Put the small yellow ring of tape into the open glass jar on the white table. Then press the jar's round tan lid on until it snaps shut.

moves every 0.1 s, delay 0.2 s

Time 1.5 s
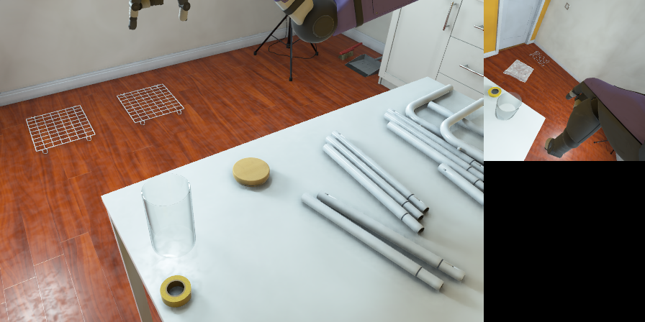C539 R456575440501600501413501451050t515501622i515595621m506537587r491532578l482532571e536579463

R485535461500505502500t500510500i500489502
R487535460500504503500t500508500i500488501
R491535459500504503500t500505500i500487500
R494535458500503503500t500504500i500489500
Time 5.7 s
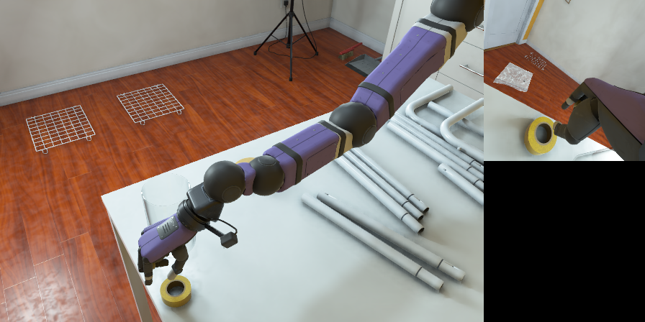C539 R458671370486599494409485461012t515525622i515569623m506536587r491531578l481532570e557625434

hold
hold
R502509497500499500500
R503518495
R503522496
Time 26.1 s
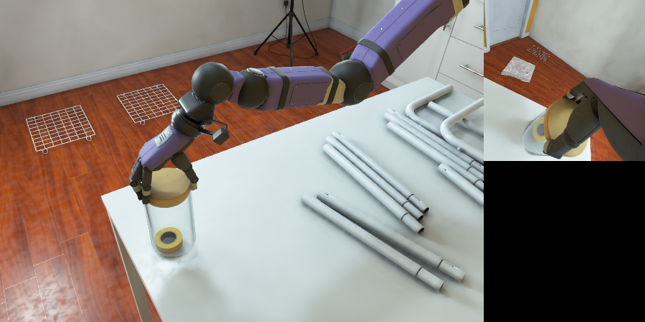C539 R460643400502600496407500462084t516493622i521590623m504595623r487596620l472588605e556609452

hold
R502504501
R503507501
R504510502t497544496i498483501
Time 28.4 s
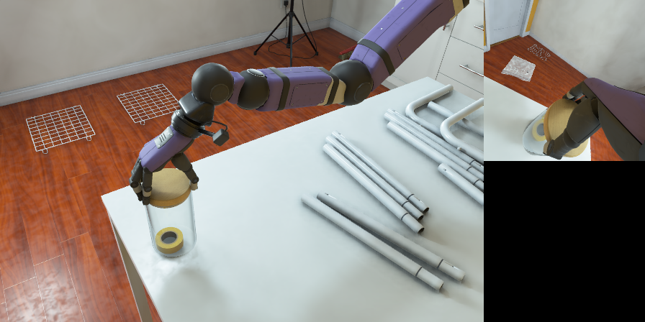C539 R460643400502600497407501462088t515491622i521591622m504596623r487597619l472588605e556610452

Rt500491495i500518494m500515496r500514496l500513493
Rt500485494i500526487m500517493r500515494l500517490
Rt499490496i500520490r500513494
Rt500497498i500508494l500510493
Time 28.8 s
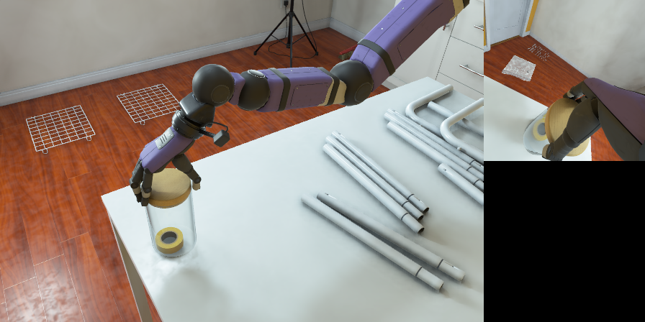C539 R461643400502600497407501462093t515484619i521602620m504606622r487607618l472597601e556610452

Rl500506496
Rt500502500i500498501
hold
hold
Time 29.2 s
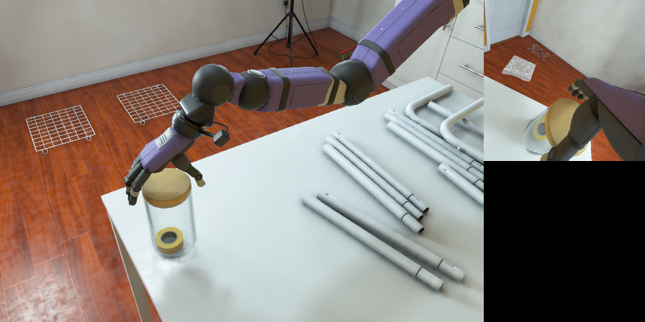C539 R460643400502600497407501462093t515479616i521615612m504616616r487616613l472611591e556610452

R500499500
R500496500499499501500
R500492500499499503500
R501488501499499504500
R502484500498499505500
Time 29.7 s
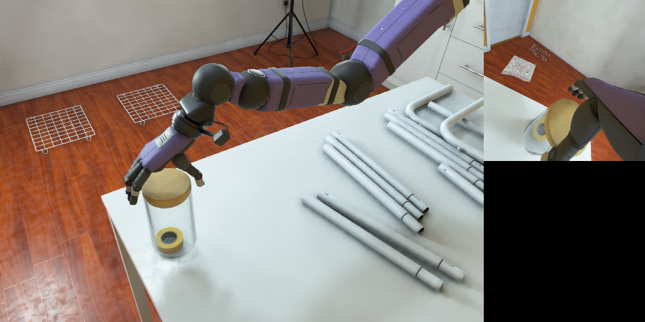C539 R460642400501600496408499461093t515479616i521614612m504616616r487616613l472611591e557610452

R502479502498498507500
R504475502497497509500
R508473502497497511500
R509473504497497511500
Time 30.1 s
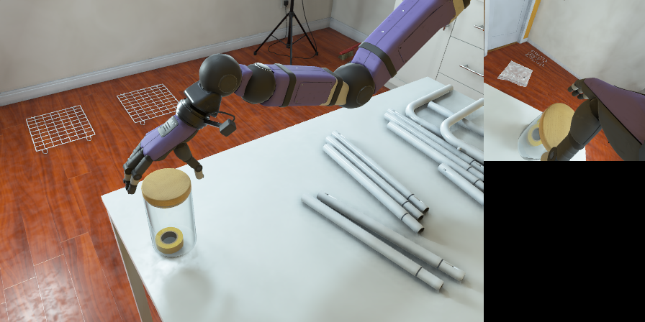C539 R461634400492599493409490459093t515479616i521614612m504616616r487616613l472611591e559614454

R509477503497497509500
R505483503497498507500
R503491501498499504500
hold
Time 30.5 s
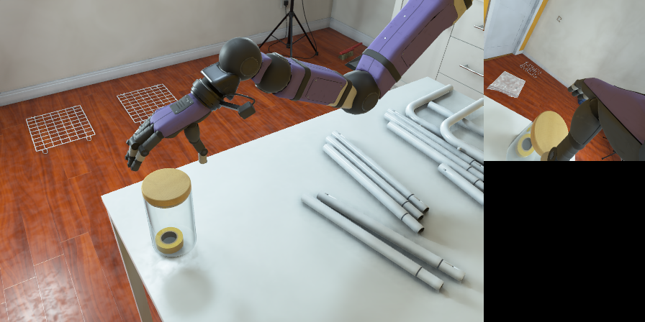C539 R464624401478597488414475457093t515479616i521614612m504616616r487616613l472611591e563619456

R500499500
hold
hold
hold
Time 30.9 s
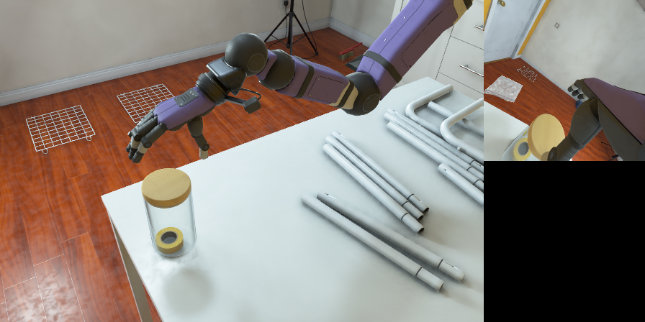C539 R464622402475596487414472456093t515479616i521614612m504616616r487616613l472611591e564619457

hold
hold
hold
hold
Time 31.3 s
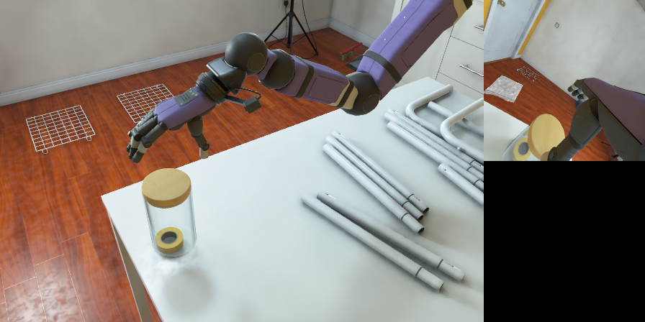C539 R464622402476596487414472456093t515479616i521614612m504616616r487616613l472611591e564619457

hold
hold
hold
hold
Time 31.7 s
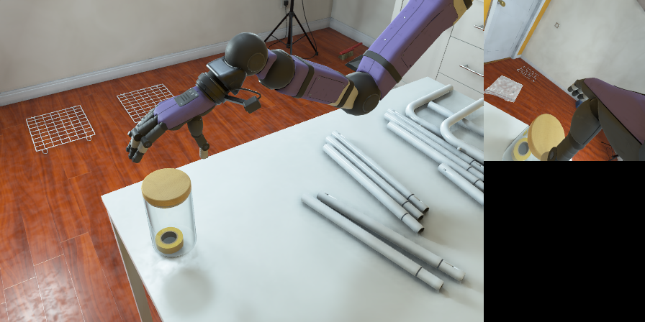C539 R464622402476596487414472456093t515479616i521614612m504616616r487616613l472611591e564619457

done
